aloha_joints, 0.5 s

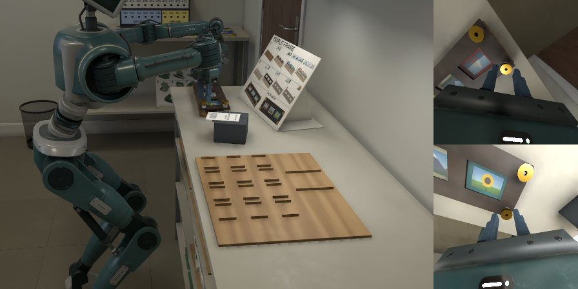R joints 101 9 -99 88 -79 84 -125, 439 29 877, 0 0 -100, 38 -92 0, 32. L joints 88 40 -79 58 -97 97 135, 590 349 877, 0 0 -100, 88 47 0, 32. Torso joints 282. Base. Camera -161 -1840 1513, 31 87 -39, 95 -32 3
[1.528, 0.705, -1.377, 1.007, -1.693, 1.692, 2.353, 0.29, 1.766, 0.156, -1.724, 1.529, -1.372, 1.460, -2.186, 0.29, 0.282, 0.000, 0.000, 0.000]

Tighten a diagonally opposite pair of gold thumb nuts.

[1.493, 0.708, -1.382, 1.013, -1.699, 1.655, 2.363, 0.29, 1.733, 0.160, -1.747, 1.543, -1.405, 1.427, -2.174, 0.29, 0.282, 0.000, 0.000, 0.000]
